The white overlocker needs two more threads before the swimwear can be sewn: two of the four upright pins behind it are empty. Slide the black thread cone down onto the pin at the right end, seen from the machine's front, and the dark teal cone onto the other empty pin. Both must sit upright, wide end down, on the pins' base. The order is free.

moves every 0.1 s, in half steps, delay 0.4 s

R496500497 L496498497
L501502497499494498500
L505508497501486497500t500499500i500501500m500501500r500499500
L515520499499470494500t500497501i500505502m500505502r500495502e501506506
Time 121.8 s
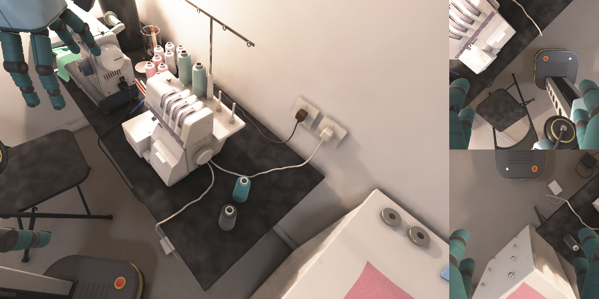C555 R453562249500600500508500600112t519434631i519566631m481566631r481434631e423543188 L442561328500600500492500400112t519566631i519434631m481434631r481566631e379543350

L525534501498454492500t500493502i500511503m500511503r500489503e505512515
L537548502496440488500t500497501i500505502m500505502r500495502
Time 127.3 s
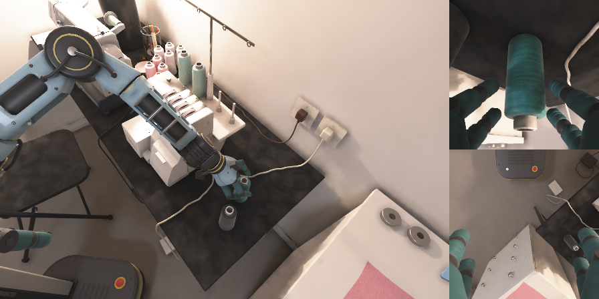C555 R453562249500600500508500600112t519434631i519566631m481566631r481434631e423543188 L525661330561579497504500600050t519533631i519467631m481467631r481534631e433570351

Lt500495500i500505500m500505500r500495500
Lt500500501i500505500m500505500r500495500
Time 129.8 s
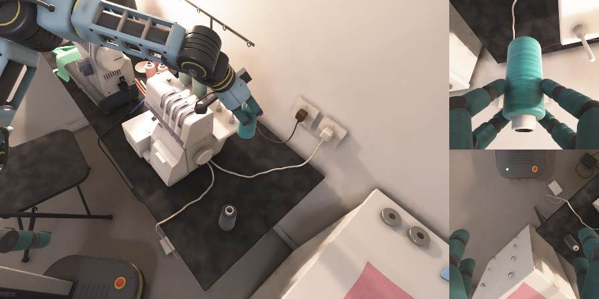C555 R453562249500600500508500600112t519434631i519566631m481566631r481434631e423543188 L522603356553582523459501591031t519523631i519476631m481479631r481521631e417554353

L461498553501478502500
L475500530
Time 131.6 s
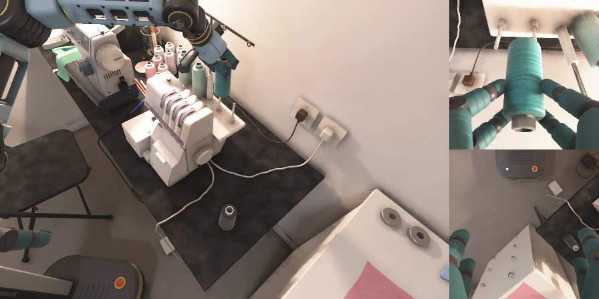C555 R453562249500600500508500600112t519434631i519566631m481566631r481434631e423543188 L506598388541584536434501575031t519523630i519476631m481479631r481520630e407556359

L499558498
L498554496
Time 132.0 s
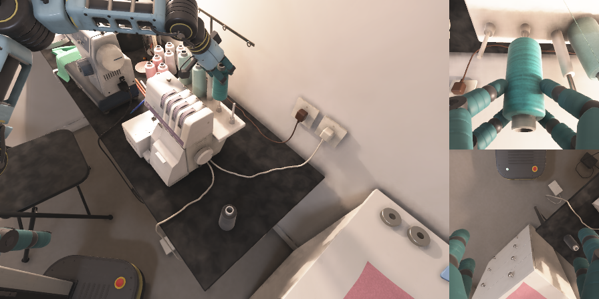C555 R453562249500600500508500600112t519434631i519566631m481566631r481434631e423543188 L505607393540584536434500575031t519523630i519476631m481479631r481520630e406559362

L496530497t499489497i501519494m501517494r501484495
L496528497
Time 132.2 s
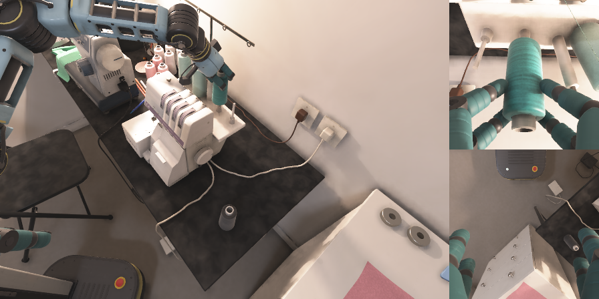C555 R453562249500600500508500600112t519434631i519566631m481566631r481434631e423543188 L505612393540584536434500575031t519523630i519476631m481479631r481520630e406561363

L497526499
L496522500
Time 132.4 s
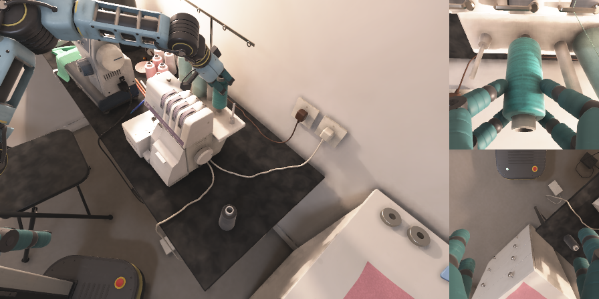C555 R453562249500600500508500600112t519434631i519566631m481566631r481434631e423543188 L505616393540584536434500575031t519523630i519476631m481479631r481520630e407562363

L496514500i501519494m501517494r501484495
Li501519494m501517494r501484495
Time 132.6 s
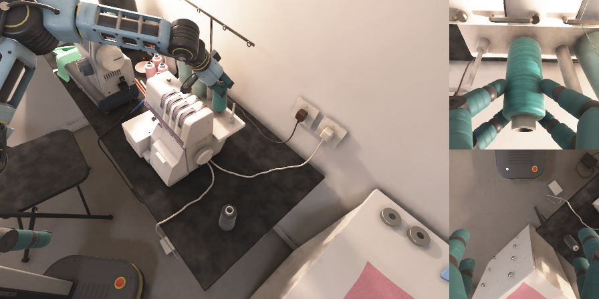C555 R453562249500600500508500600112t519434631i519566631m481566631r481434631e423543188 L505618393540584536434500575031t519523630i519476631m481479631r481520630e407562364

Li501519494m501517494r501484495
Li501519494m501517494r501484495
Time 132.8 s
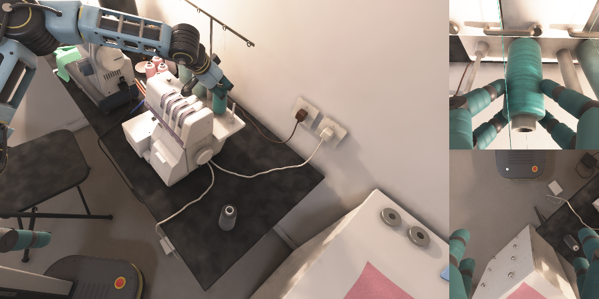C555 R453562249500600500508500600112t519434631i519566631m481566631r481434631e423543188 L505621393540584536434500575031t519523631i519476631m481479631r481520631e407563364

Li501519494m501517494r501484495
Li501519494m501517494r501484495
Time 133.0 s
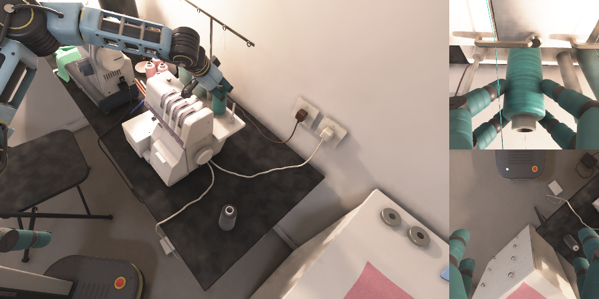C555 R453562249500600500508500600112t519434631i519566631m481566631r481434631e423543188 L505623393540584536434500575031t519523631i519476631m481479631r481520631e407564364

Lt500494498i501510497m501509497r501492497
Lt500499500i500499500m500499500r500500499
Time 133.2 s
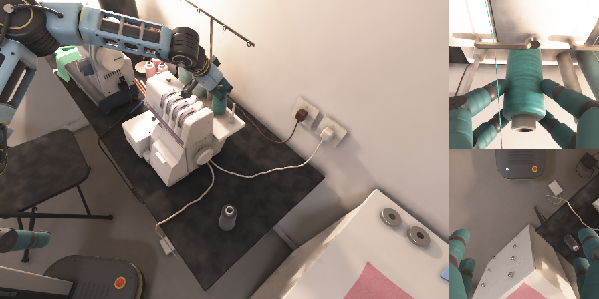C555 R452562249500600500508500600112t519434631i519566631m481566631r481434631e423543188 L505623393541584536434500575031t519523631i519476631m481479631r481520631e407564364

Lt500502500i500498500m500498500r500502500
Lt500504500i500496500m500496500r500504500
Lt500507500i500494500m500491500r500509500
Lt500508500i500493500m500490500r500510500
Lt500504500i500496500m500493500r500507500
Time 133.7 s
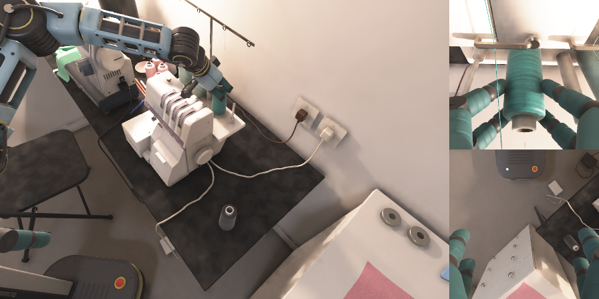C555 R453562249500600500508500600112t519434631i519566631m481566631r481434631e423543188 L505623393540584536434500575033t519524631i519475631m481478631r481522631e407564364

Li500499500m500497500r500503500
hold
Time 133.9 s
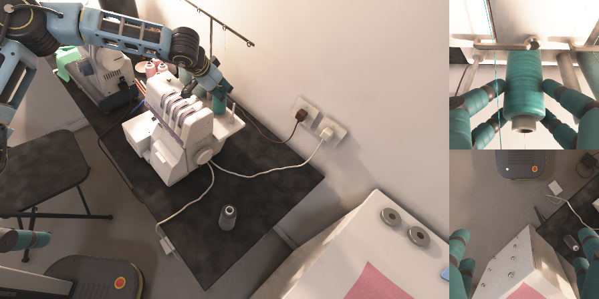C555 R453562249500600500508500600112t519434631i519566631m481566631r481434631e423543188 L505623393540584536434500575037t519527631i519473631m481476631r481524631e407564364

hold
L494482496
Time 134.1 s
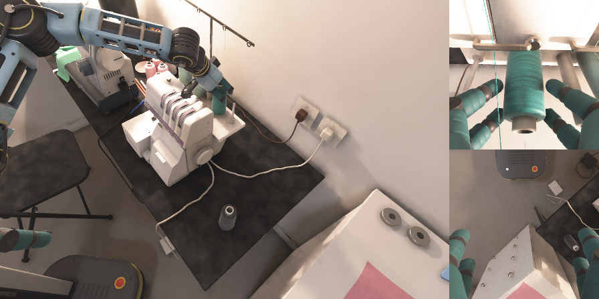C555 R453562249500600500508500600112t519434631i519566631m481566631r481434631e423543188 L505623393540584536434500575046t519532631i519469631m481470631r481530631e407564364

L489464492
L487442482
L482426469t500505500i500494500m500495500r500506500
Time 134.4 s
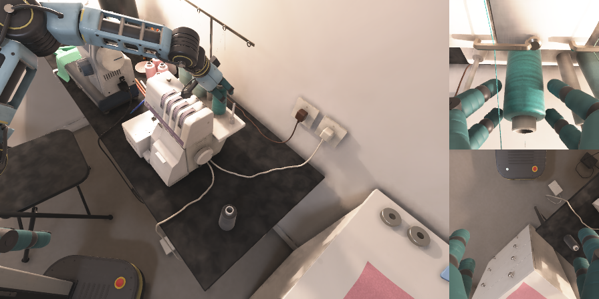C555 R453562249500600500508500600112t519434631i519566631m481566631r481434631e423543188 L505623393540584536434500575047t519532631i519469631m481469631r481531631e407564364

L481418447
L479416426500502500500t500505500i500494500m500494500r500506500
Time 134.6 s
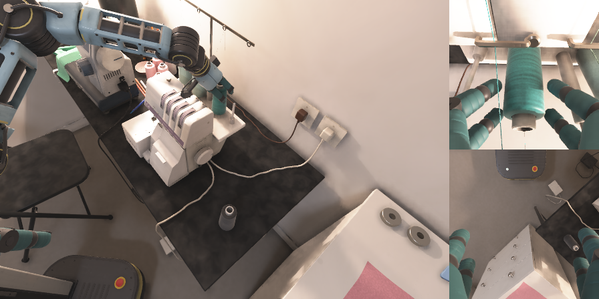C555 R453562249500600500508500600112t519434631i519566631m481566631r481434631e423543188 L504622393540584536434500575047t519532631i519469631m481469631r481531631e407564364

L484434399499512498500t500504500i500495500m500495500r500505500
L486456377499524498500t499505500i500495500m500494500r500505500
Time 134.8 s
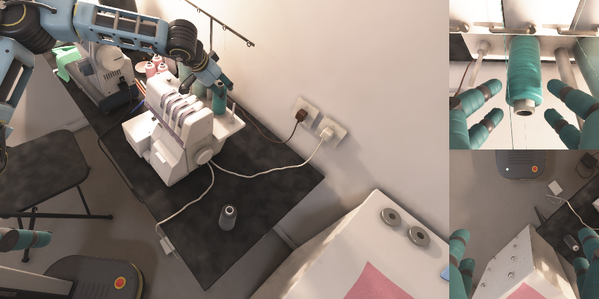C555 R453562249500600500508500600112t519434631i519566631m481566631r481434631e423543188 L504617392541584536434500575047t519532631i519469631m481468631r481531631e405562364

L494482365501536497500
L499500362501542497500t500505500i500495500m500495500r500505500e491498500
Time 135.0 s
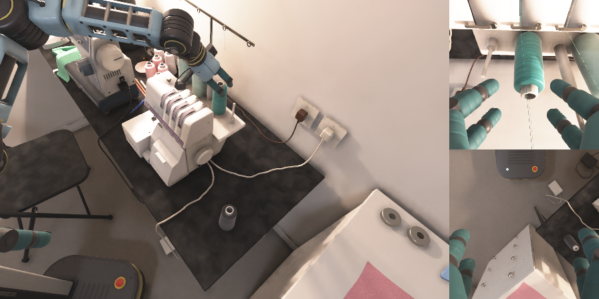C555 R453562249500600500508500600112t519434631i519566631m481566631r481434631e423543188 L502610387541584536434500575055t519536631i519465631m481465631r481535631e403559363

L500512360501546497500
L500520360499548498500t500504500i500496500m500496500r500504500
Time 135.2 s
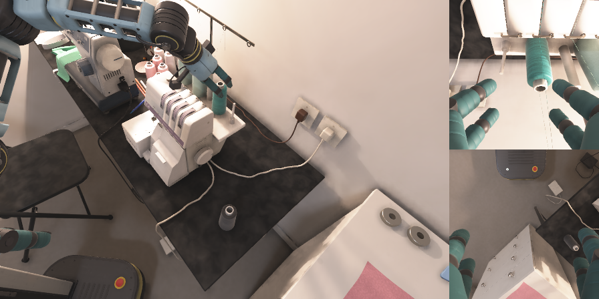C555 R453562249500600500508500600112t519434631i519566631m481566631r481434631e423543188 L501604379543584534437501577059t519538631i519462631m481462631r481538631e401556361

L500528364499550498500i500497500
L501538370498550496500i500497500m500497500r500503500
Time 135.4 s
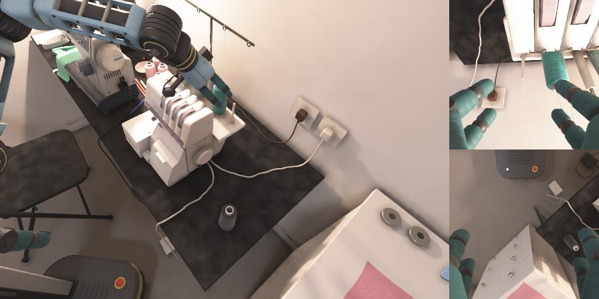C555 R452562249500600500508500600112t519434631i519566631m481566631r481434631e423543188 L501603368547583530445501583065t518541631i519460631m481460631r481540631e399554360

L503556380498550496500
L503572389498550496500i500499500m500499500
